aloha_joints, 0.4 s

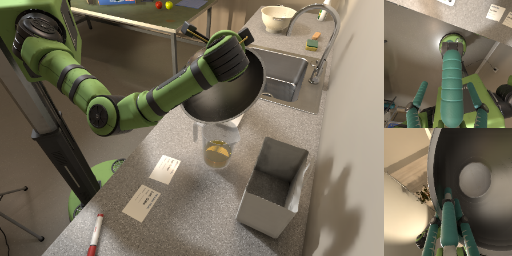R joints 54 56 -7 70 116 -94 29, 537 -354 397, 40 86 -33, -2 -35 -94, 24. L joints 123 3 -75 83 -57 109 -90, 346 -57 450, 0 0 -100, 0 -100 0, 102. Torso joints 855. Camera 274 -881 673, 22 67 -71, 95 -31 0
[2.150, 0.056, -1.303, 1.443, -1.003, 1.894, -1.577, 1.00, 0.937, 0.986, -0.117, 1.221, 2.017, -1.646, 0.510, 0.24, 0.855]

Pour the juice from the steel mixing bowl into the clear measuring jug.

[2.151, 0.057, -1.302, 1.446, -1.002, 1.894, -1.574, 1.00, 0.966, 0.993, -0.219, 1.462, 1.871, -1.590, 0.642, 0.00, 0.855]
